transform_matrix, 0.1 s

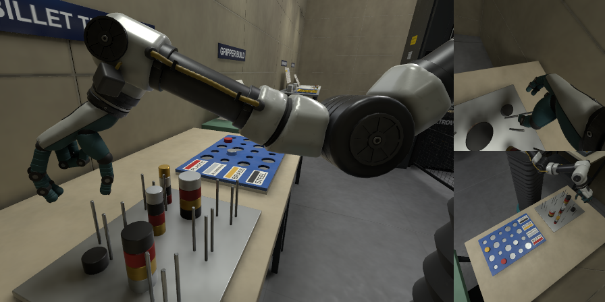R 657 -137 156, 0 0 -100, 96 30 0, 56, tips 15 11 124, 24 82 125, 6 82 125, -10 40 66, -21 39 60. Base. Camera 406 158 339, 7 -94 -34, -100 -8 3
matrix: -0.296 0.955 -0.002 0.657 0.955 0.296 0.000 -0.137 0.001 -0.002 -1.000 0.156; gripper: 0.056; thumb: 0.015 0.011 0.124; index: 0.024 0.082 0.125; middle: 0.006 0.082 0.125; ring: -0.010 0.040 0.066; little: -0.021 0.039 0.060
base: 0.000 0.000 0.000

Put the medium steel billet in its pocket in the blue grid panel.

matrix: -0.296 0.955 -0.002 0.655 0.955 0.296 0.000 -0.136 0.000 -0.002 -1.000 0.141; thumb: 0.015 0.012 0.124; index: 0.024 0.083 0.125
